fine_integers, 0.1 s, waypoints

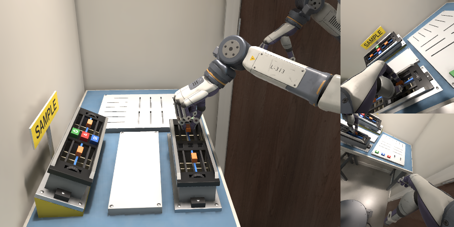R 332 44 138, -20 2 -98, 71 69 -13, 96, tips 15 -12 123, 21 106 124, 4 106 125, -13 107 122, -28 104 102. L 248 477 71, 1 1 -100, -48 -88 -2, 1, tips 15 -35 124, 16 -56 126, 7 -45 62, -10 -43 55, -22 -42 51. Base. Camera -352 943 470, 74 -51 -44, -56 -83 1
33228,4392,13776,-11620,-27020,861,9600,1495,-1202,12307,2110,10566,12424,395,10634,12532,-1254,10669,12162,-2814,10437,10222,24812,47672,7082,-30266,7769,-100,107,1474,-3451,12394,1595,-5624,12577,661,-4492,6244,-1009,-4330,5541,-2187,-4154,5065,0,0,0

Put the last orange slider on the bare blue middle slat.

33266,4404,13721,-11676,-26954,814,9600,1492,-1200,12307,2112,10562,12425,393,10631,12533,-1256,10666,12164,-2815,10434,10224,24819,47669,6898,-30264,7774,-104,0,1576,-4709,11967,1824,-4333,12045,658,-4495,6237,-1023,-4361,5519,-2145,-4153,5065,-30,10,3
